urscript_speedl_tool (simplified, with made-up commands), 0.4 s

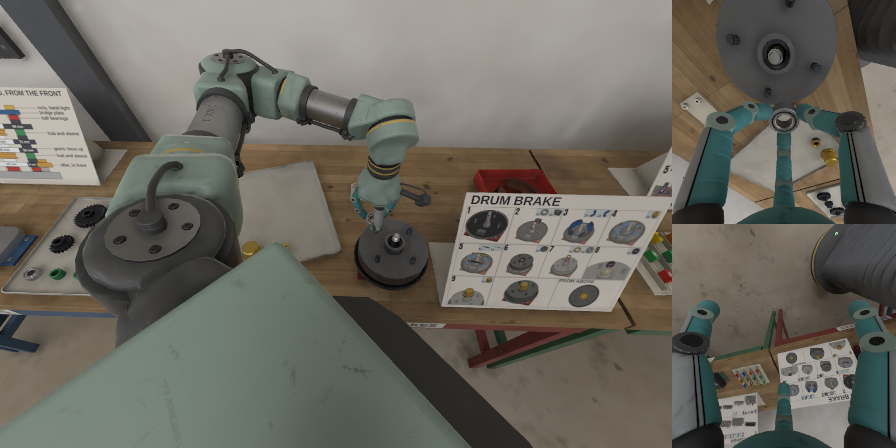R 523 220 -147, 0 100 0, -67 0 74, 142, tips 0 -82 147, 71 41 147, -71 41 147. L 85 496 376, -1 100 0, -2 0 -100, 29, tips 0 23 146, 20 -11 146, -19 -11 146. Base. Head 48 54. Camera 679, 0 81 59, 100 0 0

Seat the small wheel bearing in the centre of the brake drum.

right: speedl(in_tool([0.000, -0.002, 0.001, 0.00, 0.00, 0.00]), a=5)
right: rq_move(0)
right: set_thumb([0.000, 0.000, 0.000])
right: set_index([0.000, 0.000, 0.000])
right: set_middle([0.000, 0.000, 0.000])
left: speedl(in_tool([0.107, 0.044, 0.021, 0.00, 0.02, 0.00]), a=5)
left: rq_move(229)
left: set_thumb([0.000, 0.000, 0.000])
left: set_index([0.000, 0.000, 0.000])
left: set_middle([0.000, 0.000, 0.000])
set_base([0.000, 0.000, 0.000])
set_head([0.00, 0.00])
